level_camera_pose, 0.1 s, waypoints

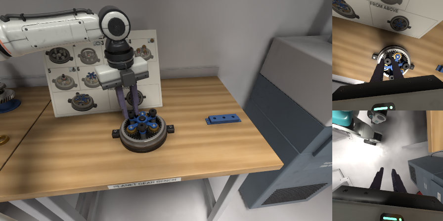R 376 305 12, 0 100 0, 28 0 96, 30. L -115 338 392, -1 100 1, 85 0 52, 24. Base. Head 22 40. Camera 1273, 0 65 76, 100 0 0
R594576253500600500528500596030 L471585348499600501585500552024 B500500500 E500500

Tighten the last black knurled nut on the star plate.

R594576253500600500529500596030 L471584348500600501599500488000 E495501
